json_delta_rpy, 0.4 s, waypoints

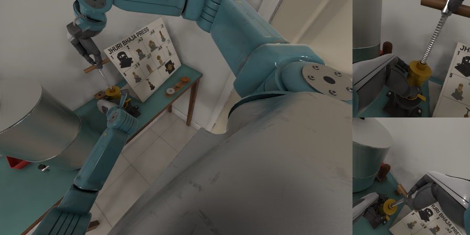R 578 -161 312, 2 1 -100, 95 30 2, 2, tips 16 35 124, 16 58 125, 6 45 63. L 573 -156 141, 55 -65 -53, -77 -64 0, 27, tips 15 -18 124, 15 -76 125, 6 -44 63. Base. Camera 128 -52 569, 35 -40 -85, -76 -65 0

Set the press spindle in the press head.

{"right": {"position": {"x": 0.2, "y": -0.2, "z": -2.1}, "rotation": {"roll": 0.0, "pitch": 0.1, "yaw": -19.8}, "grip": 0.00, "thumb": {"thumb_x": 4.3, "thumb_y": 29.2, "thumb_z": -13.1}, "index": {"index_x": 6.0, "index_y": -29.1, "index_z": -14.2}, "middle": {"middle_x": 0.0, "middle_y": 0.0, "middle_z": -0.2}}, "left": {"position": {"x": 0.0, "y": -0.2, "z": 0.1}, "grip": 0.13, "thumb": {"thumb_x": 2.9, "thumb_y": -31.4, "thumb_z": -10.0}, "index": {"index_x": 4.1, "index_y": 33.7, "index_z": -10.9}, "middle": {"middle_x": 0.0, "middle_y": 0.0, "middle_z": -0.1}}, "base": {"forward": 0.2, "left": 0.2, "turn_left": 0.0}}
